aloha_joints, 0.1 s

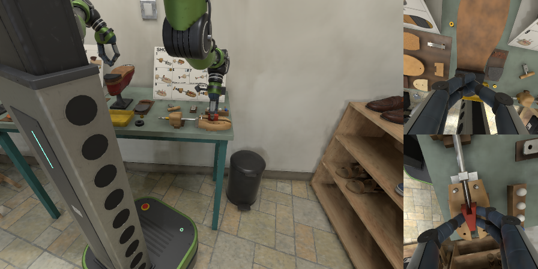R joints -13 3 73 -6 -113 -11, 397 -157 860, 4 3 -100, 92 39 5, 15, tips 0 -17 145, 12 16 147, -12 14 146. L joints 47 -15 119 42 -110 88, 310 367 1027, 0 0 -100, 54 -84 0, 0, tips 0 0 142, 12 0 145, -12 -2 145. Torso joints 833. Base. Camera -292 -503 1265, 72 42 -56, 52 -86 2
[0.821, -0.262, 2.080, 0.725, -1.922, 1.541, 0.00, 0.000, 0.000, 0.142, 0.012, 0.000, 0.145, -0.012, -0.002, 0.145, -0.221, 0.055, 1.280, -0.104, -1.978, -0.196, 0.12, 0.000, -0.017, 0.145, 0.012, 0.016, 0.147, -0.012, 0.014, 0.146, 0.833, 0.000, 0.000, 0.000]

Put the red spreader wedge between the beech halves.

[0.821, -0.262, 2.080, 0.726, -1.922, 1.541, 0.00, 0.000, -0.019, 0.130, 0.012, 0.017, 0.135, -0.012, 0.015, 0.136, -0.219, 0.063, 1.258, -0.105, -1.968, -0.197, 0.00, 0.000, -0.005, 0.141, 0.012, 0.003, 0.142, -0.012, 0.005, 0.143, 0.833, 0.000, 0.000, 0.000]
